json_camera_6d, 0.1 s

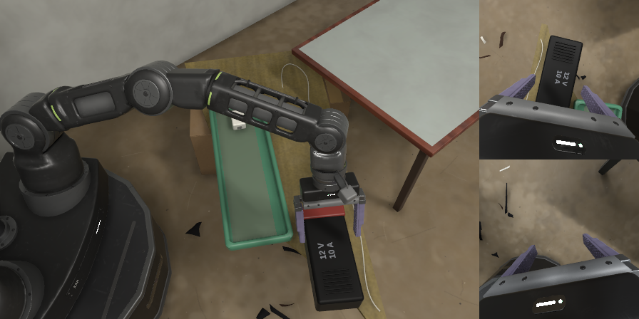R -127 455 676, 9 57 82, -14 82 -56, 110. L 197 160 882, 13 81 57, -99 12 6, 110. Camera 1186, -9 -57 -82
{"right": {"position": [-0.127, 0.455, 0.676], "rotation": [0.986, 0.069, -0.152, -0.143, 0.818, -0.557], "gripper": 0.110}, "left": {"position": [0.197, 0.160, 0.882], "rotation": [0.024, 0.575, -0.818, -0.991, 0.124, 0.057], "gripper": 0.110}}

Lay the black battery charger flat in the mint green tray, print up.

{"right": {"position": [-0.127, 0.455, 0.676], "rotation": [0.986, 0.069, -0.152, -0.143, 0.818, -0.557], "gripper": 0.110}, "left": {"position": [0.201, 0.168, 0.877], "rotation": [0.023, 0.573, -0.819, -0.990, 0.130, 0.063], "gripper": 0.110}}
